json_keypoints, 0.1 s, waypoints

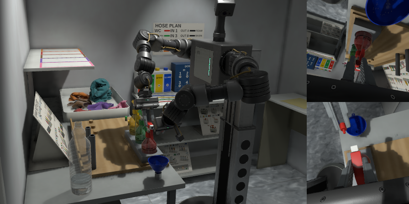R 489 202 199, -2 50 -87, 100 4 0, 21. L 468 305 198, 3 -74 -67, 99 9 -5, 13. Base. Camera 860 1463 695, -28 -92 -29, -96 29 2
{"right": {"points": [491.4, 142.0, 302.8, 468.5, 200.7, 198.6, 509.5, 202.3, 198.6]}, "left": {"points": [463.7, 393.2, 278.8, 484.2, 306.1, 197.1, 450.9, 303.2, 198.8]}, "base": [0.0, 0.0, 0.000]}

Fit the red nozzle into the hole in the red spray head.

{"right": {"points": [490.4, 142.1, 302.5, 478.8, 201.4, 198.4, 498.9, 202.1, 198.5]}, "left": {"points": [481.5, 379.1, 277.4, 494.7, 293.1, 194.2, 474.7, 292.0, 194.6]}}
